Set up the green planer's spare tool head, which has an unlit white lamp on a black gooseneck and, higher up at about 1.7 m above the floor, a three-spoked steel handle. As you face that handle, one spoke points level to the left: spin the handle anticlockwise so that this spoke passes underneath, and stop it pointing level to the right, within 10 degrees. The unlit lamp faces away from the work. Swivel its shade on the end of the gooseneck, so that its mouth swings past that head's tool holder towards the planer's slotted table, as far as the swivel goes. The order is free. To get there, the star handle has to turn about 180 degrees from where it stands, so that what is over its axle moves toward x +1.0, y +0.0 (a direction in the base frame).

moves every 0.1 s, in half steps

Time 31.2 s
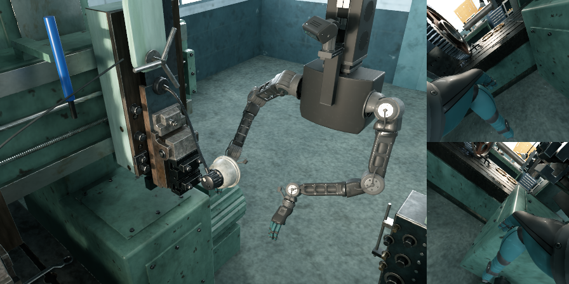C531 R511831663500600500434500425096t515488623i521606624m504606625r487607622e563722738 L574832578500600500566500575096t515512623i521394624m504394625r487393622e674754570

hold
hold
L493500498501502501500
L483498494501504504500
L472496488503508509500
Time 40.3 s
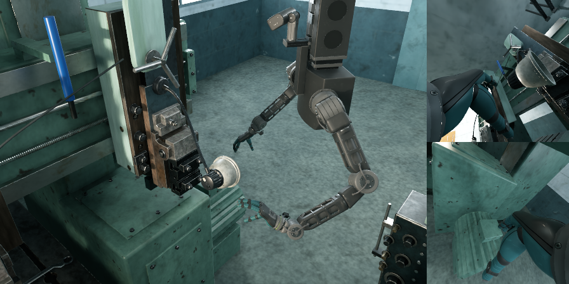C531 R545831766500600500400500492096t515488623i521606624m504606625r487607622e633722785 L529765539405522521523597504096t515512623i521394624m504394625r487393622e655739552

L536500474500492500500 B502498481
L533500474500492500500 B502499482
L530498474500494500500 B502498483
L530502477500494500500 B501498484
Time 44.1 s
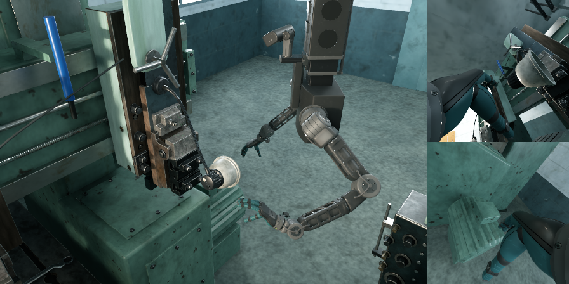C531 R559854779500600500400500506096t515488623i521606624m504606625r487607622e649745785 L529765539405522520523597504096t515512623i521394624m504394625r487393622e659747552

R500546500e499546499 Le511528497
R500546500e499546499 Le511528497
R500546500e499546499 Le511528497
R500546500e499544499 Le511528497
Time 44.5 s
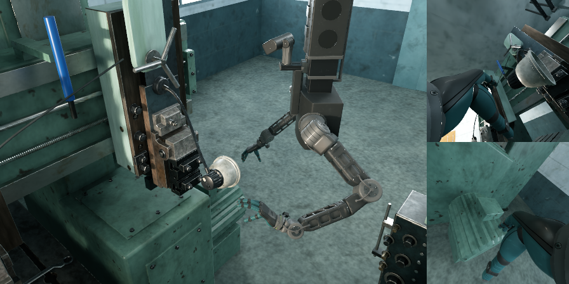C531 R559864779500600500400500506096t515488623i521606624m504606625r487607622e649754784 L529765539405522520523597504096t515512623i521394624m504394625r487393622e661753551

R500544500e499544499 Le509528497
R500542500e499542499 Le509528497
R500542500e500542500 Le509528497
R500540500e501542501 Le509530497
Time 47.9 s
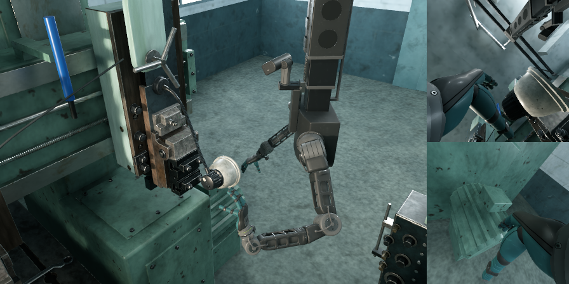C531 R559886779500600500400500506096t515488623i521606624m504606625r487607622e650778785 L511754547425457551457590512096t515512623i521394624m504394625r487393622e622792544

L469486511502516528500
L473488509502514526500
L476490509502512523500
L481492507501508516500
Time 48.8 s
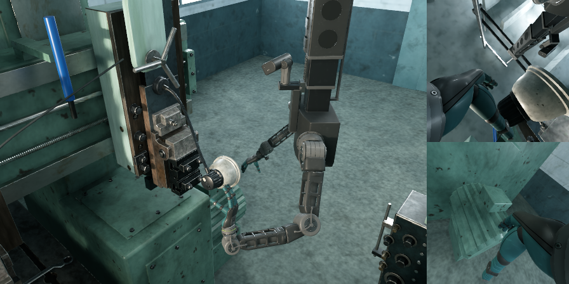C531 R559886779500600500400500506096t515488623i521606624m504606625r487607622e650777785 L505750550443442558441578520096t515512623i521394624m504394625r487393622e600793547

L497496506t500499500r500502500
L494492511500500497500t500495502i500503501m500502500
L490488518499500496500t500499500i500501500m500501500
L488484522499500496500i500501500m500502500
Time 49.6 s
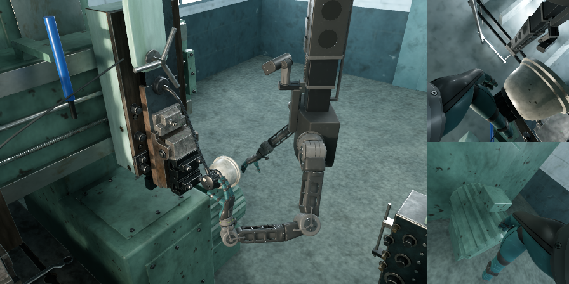C531 R559886779500600500400500506096t515488623i521606624m504606625r487607622e650777785 L501745557439446558445581518096t515510624i521396624m504396625r488395622e600793547

L482482522497498494500
L483484519497498494500
L487486515
L488490511500500497500
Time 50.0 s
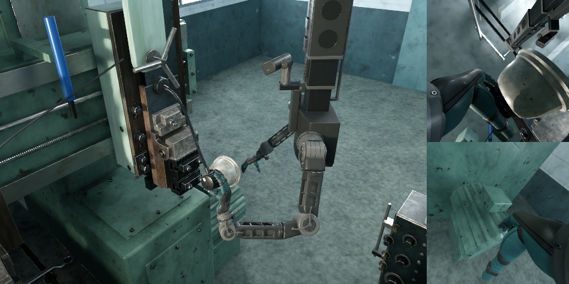C531 R559886779500600500400500506096t515488623i521606624m504606625r487607622e650777785 L497742562437448558447583517096t515510624i521396624m504396625r488395622e599793547

hold
hold
hold
Lt500487501i500515501m500512500r500512500
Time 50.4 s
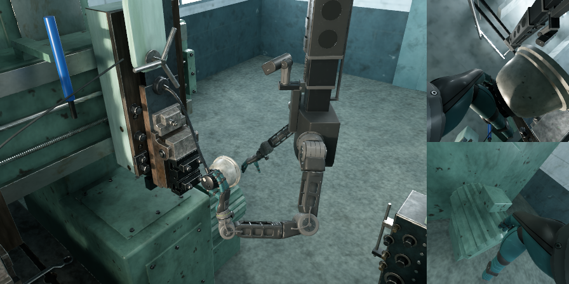C531 R559886779500600500400500506096t515488623i521606624m504606625r487607622e650777785 L496741562437449558448584517096t515510624i521396624m504396625r488395622e599793547

Lt500486501
Li500513500m500512500r500512500
Lt500502501i500501500m500506500r500506500
Lt500491503i500508501m500502500
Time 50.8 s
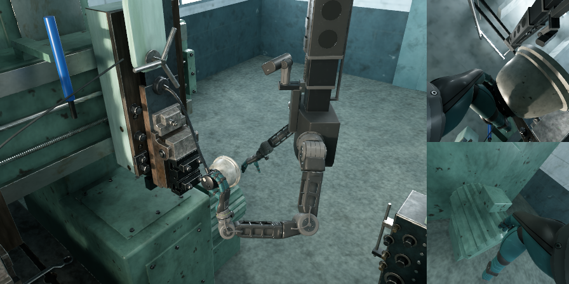C531 R559886779500600500400500506096t515488623i521606624m504606625r487607622e650777785 L496741562437449558448584517081t515503625i521406625m504408625r488410622e599793547

Lt500482502i500513502m500504500
Lt501468502i499519501m500507500
Lt501472501
Lt501475500i499521500m500510499r500506500
hold
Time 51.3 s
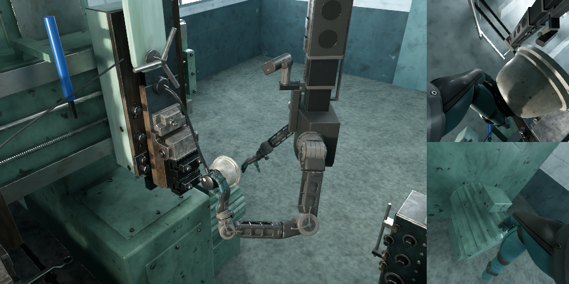C531 R559886779500600500400500506096t515488623i521606624m504606625r487607622e650777785 L496741562437449558448584517073t514496627i521407626m504409625r487410622e599793547

Li500522500
Li500521500
hold
L499500501499496501500
L500500503496490504500
L500502503491482508500
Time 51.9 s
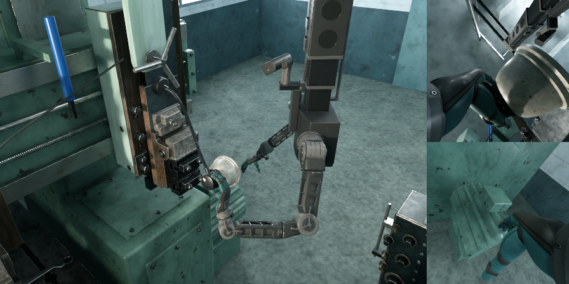C531 R559886779500600500400500506096t515488623i521606624m504606625r487607622e650777785 L496741562436448556446583515073t516497627i520408626m504410625r487412622e599793547

L501502504487474515500
L501502504484468518500t496476500r501502500
L503502506484466518500t492476500r500498500
L503502506483466519500
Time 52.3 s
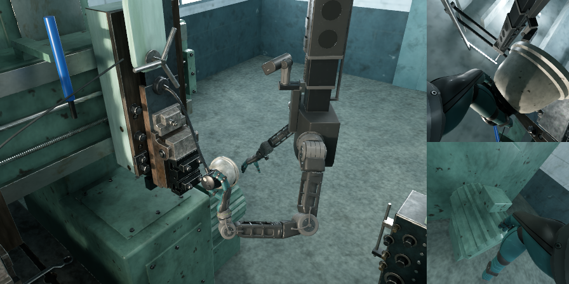C531 R559886779500600500400500506096t515488623i521606624m504606625r487607622e650777785 L496741562431446547437577496073t520497627i518407625m503411625r488413622e599795549

L501502507483466519500t490476499i503521500m502507500r500499500
L501502507483466519500t490476499m502506500r500503500
L501502507483466519500
L501502507481464521500
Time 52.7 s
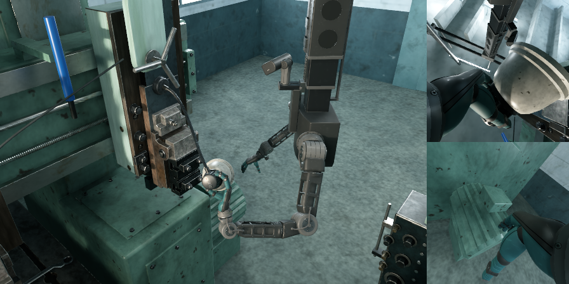C531 R559886779500600500400500506096t515488623i521606624m504606625r487607622e650777785 L496741562428440537431567473073t516497626i518408625m504411626r487414622e598797552

L500504506481464521500t492475499i504520500r500498500
L500504506483468517500
L500504506487474512500
L501502504490482510500t492475499i503519500r500501500
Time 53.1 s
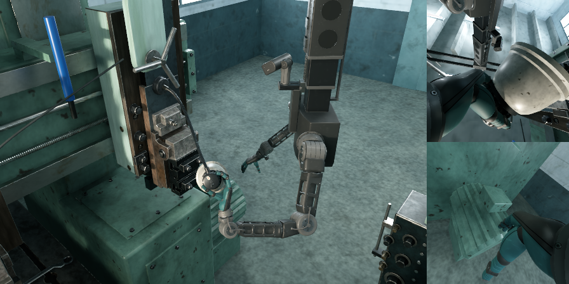C531 R559886779500600500400500506096t515488623i521606624m504606625r487607622e650777785 L496741562429435527431555453073t515497626i519408626m504411626r487412622e598798554

L501502504
L501502504
hold
Li503519500m500505499r500498500
L501502504496494501500
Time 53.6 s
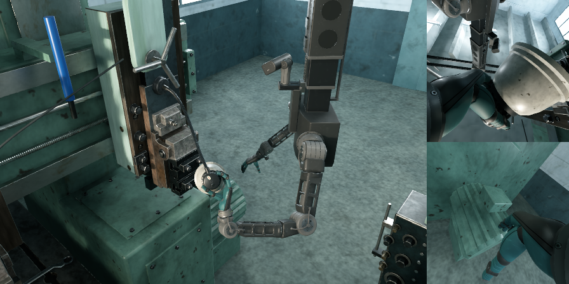C531 R559886779500600500400500506096t515488623i521606624m504606625r487607622e650777785 L496741562430434526431553450073t514498626i519409626m504411626r487413622e598798554

L501502504493488504500
L501502504488480508500t494474500r500503500
L501504504486472514500
L500504506483468517500
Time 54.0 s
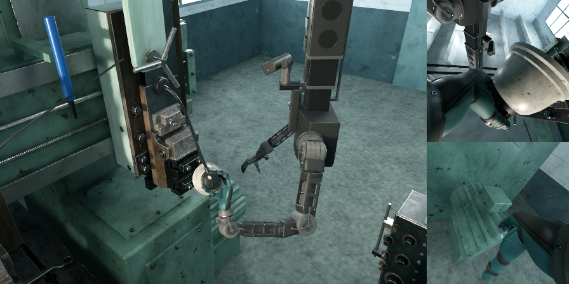C531 R559886779500600500400500506096t515488623i521606624m504606625r487607622e650777785 L496741562431431522435547441073t514498626i519409626m504412625r487414622e598799555

L500504506483466517500r500497500
L500504506483466517500
L500504506484466518500
L498504507484466518500i503518500r500503500
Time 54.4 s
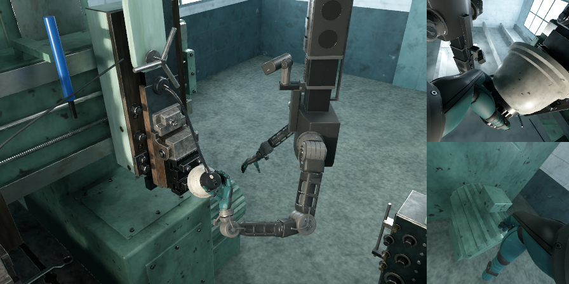C531 R559886779500600500400500506096t515488623i521606624m504606625r487607622e650777785 L496741562436424514444532423073t514499626i519409626m503412625r487412622e598800557

L498504507483464517500
L500504506484464515500
L500504506484466515500m500503500r500497500
L498504507484466515500
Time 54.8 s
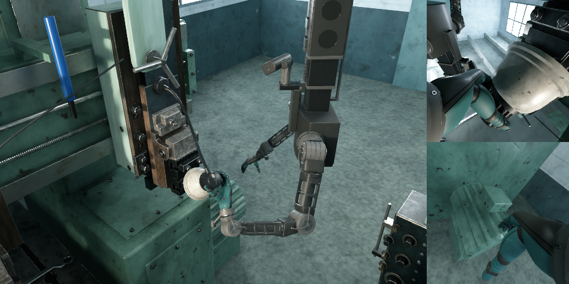C531 R559886779500600500400500506096t515488623i521606624m504606625r487607622e650777785 L496741562443418508460519410074t514499626i519409625m503412625r487415622e598802560

L498504507483464517500
L498504507484464518500r500503500
L498504507485464517500
L498504507486468514500
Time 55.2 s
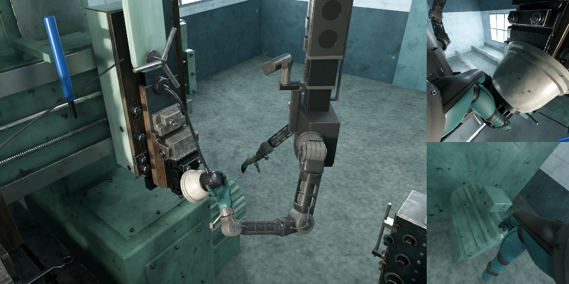C531 R559886778500600500400500506096t515488623i521606624m504606625r487607622e650777785 L496741562452412505479506402074t515500626i519409625m503413625r487414622e597803563

L498504507488474511500t492472499r500497500
L498504507493480507500
hold
Li504517500r500503500
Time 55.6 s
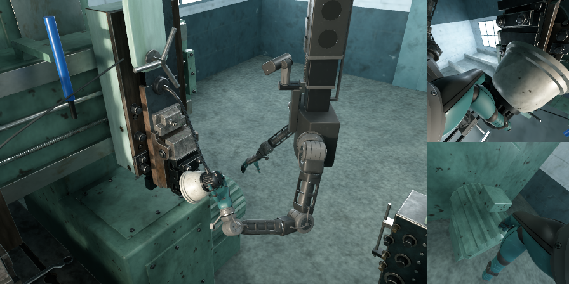C531 R559886779500600500400500506096t515488623i521606624m504606625r487607622e650777785 L496741562457410504490500401074t515500626i519409625m503413625r487412622e597804564

hold
hold
L500504506t491471499m501501500r500497500
L500504506496492501500t492465498i502520500m501503500
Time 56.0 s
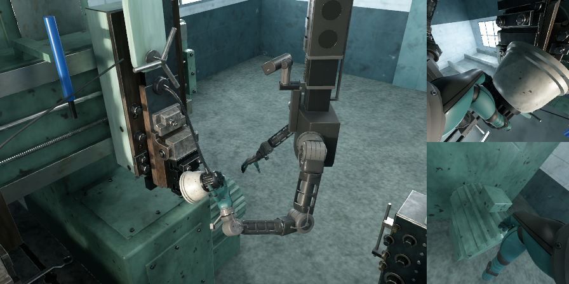C531 R559886778500600500400500506096t515488623i521606624m504606625r487607622e650777785 L496741562457410504490500401074t515500626i521409626m504413625r487413622e597804564

L500504506496488504500t492464498i502521500
L498504507493482507500m500504500r500504500
L498504507491476511500t492464498
L497504506490472512500
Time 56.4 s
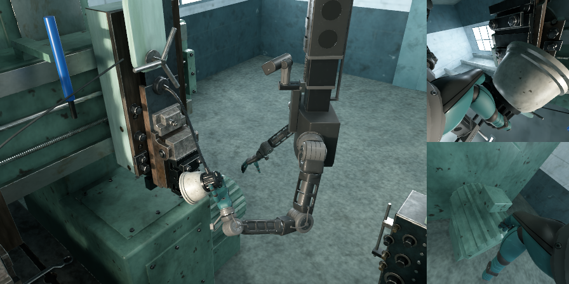C531 R559886778500600500400500506096t515488623i521606624m504606625r487607622e650777785 L496741562462407505500495400073t515500626i520409626m504414625r487416622e597805566

L497504506490470512500r500497500
L500504506488472511500t491464498
L500504506491478508500
L500504506496484507500r500501500
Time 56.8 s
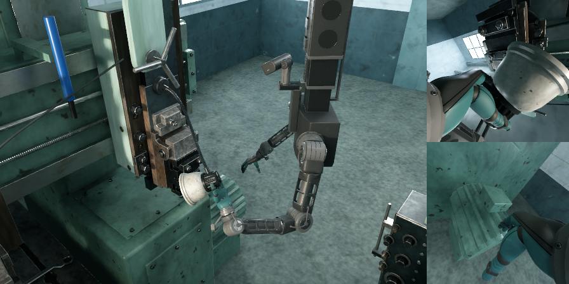C531 R559886778500600500400500506096t515488623i521606624m504606625r487607622e650777785 L496741562468405506515489402073t515500626i520409626m504414625r487412622e597806568

Lr500504500
hold
Lr500498500
hold
L500502506499490501500
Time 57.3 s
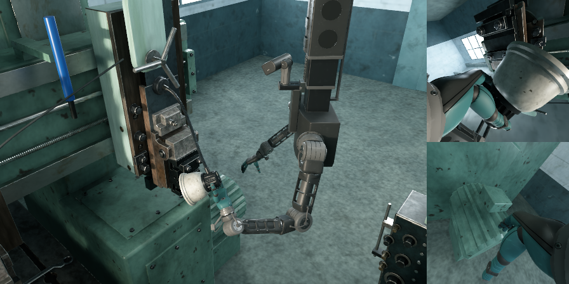C531 R559886778500600500400500506096t515488623i521606624m504606625r487607622e650777785 L496741562469405506516489402073t515499626i520409626m504414625r487413622e597806568

L500502506496484504500t490464497r500502500
L498504504493476510500i503522499r500505499
L498502504487468515500
L496502504487466515500t487464497m501503500r500497500
